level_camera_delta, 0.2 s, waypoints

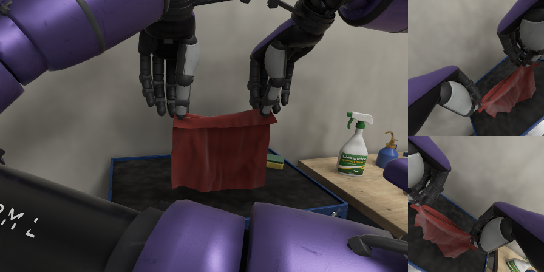R 174 156 734, -3 100 0, -31 0 95, 0, tips 26 72 215, 37 95 219, 7 91 217, -22 90 213, -48 94 191. L -51 156 667, 3 100 -1, 17 -1 -99, 0, tips 26 -73 216, 37 -95 220, 7 -92 217, -22 -89 213, -48 -93 191. Camera 431, 2 32 95, 100 -5 0

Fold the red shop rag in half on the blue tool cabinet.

R489529536500500501500t502517494i499487495m500498499 L490529536501500500501t503482493i499514495m500502499
